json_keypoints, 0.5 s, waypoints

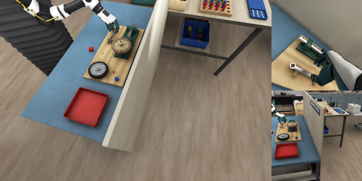R 528 -261 67, 2 -7 -100, 78 -62 6, 32, tips 15 22 124, 24 70 125, 6 70 125, -10 41 65, -21 39 59. Base. Camera 465 -1047 647, 12 44 -89, 96 -29 -2
{"arm": {"points": [525.9, -252.8, 186.4, 507.7, -244.9, 65.2, 548.6, -277.5, 68.3], "thumb": [15.5, 22.5, 124.4], "index": [23.5, 70.0, 125.3], "middle": [6.1, 69.8, 125.2], "ring": [-10.0, 40.9, 65.3], "little": [-21.2, 39.4, 59.0]}, "base": [0.0, 0.0, 0.000]}

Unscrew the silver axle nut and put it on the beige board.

{"arm": {"points": [541.4, -424.4, 266.7, 534.0, -400.3, 146.5, 548.5, -450.4, 146.9], "thumb": [15.3, 23.3, 124.3], "index": [23.6, 70.0, 124.5], "middle": [6.0, 70.5, 124.7], "ring": [-10.0, 39.9, 65.8], "little": [-21.2, 39.5, 60.0]}, "base": [0.1, 0.0, 0.000]}
